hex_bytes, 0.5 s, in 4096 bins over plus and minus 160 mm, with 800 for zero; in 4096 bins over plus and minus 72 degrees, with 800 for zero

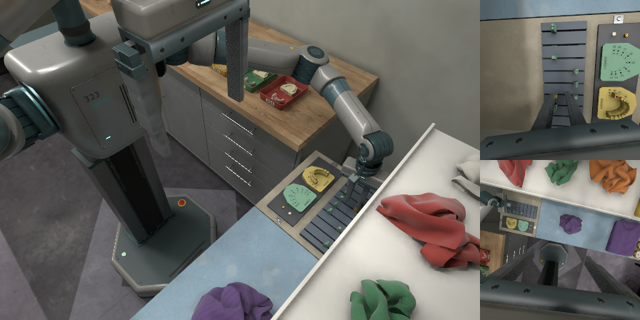R -52 264 292, 0 100 0, -65 0 -76, 128. L 381 845 511, 5 100 -6, -80 8 59, 28. Base. Camera 914, 0 77 63, 100 0 0

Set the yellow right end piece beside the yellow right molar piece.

8008008008008008000008037DA84E803802830C7B800800800
